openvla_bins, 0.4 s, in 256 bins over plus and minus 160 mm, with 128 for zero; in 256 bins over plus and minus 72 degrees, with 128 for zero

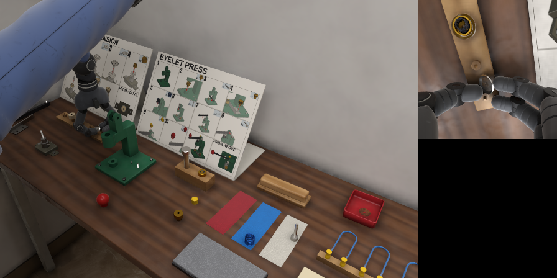R -388 -26 1312, 2 80 59, 81 -36 46, 13, tips 0 -18 158, 15 17 160, -15 17 160. Base. Camera 763, 0 -81 -58

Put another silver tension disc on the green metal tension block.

127 127 129 128 128 128 18 128 129 128 128 127 128 128 127 128 128 128 128
